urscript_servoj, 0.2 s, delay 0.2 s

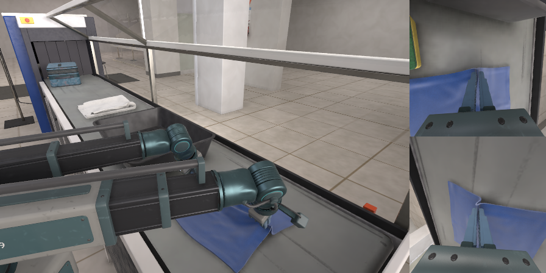R joints 69 71 70 23 -73 -123, 355 -708 43, 45 -13 -88, -67 60 -43, 4. L joints -59 164 165 -20 -69 -66, 530 -492 44, 45 -14 -88, 67 -60 44, 5. Torso joints 515. Camera -138 -611 529, 90 13 -42, 13 -99 -1
servoj([1.1974, 0.071, 0.070, 0.3977, -1.2773, -2.1482]) # right
rq_move(244) # right
servoj([-1.0359, 0.164, 0.165, -0.3457, -1.2098, -1.1532]) # left
rq_move(238) # left
set_torso([0.515])

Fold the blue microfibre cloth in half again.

servoj([1.2312, 0.064, 0.063, 0.6417, -1.1582, -2.3742]) # right
rq_move(255) # right
servoj([-1.0772, 0.142, 0.143, -0.5782, -1.0690, -0.9141]) # left
rq_move(233) # left
